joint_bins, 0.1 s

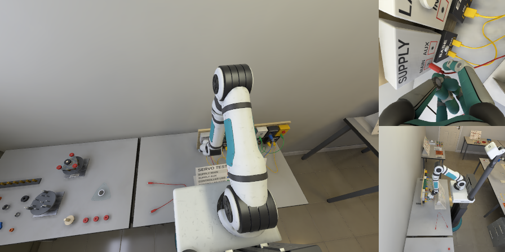R joints 1 51 135 1 -37 -144, 487 -6 972, 51 -1 -86, -68 60 -42, 24, tips 0 33 87, 16 -5 147, -8 -8 125, -10 13 147, 19 4 102. Torso joints 937. Base. Camera 16 176 1875, 59 -9 -80, -14 -99 0

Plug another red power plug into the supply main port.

128 128 128 128 128 128 44 128 128 128 124 129 128 128 128 128 131 125 128 128 128 128 128 128 128 128
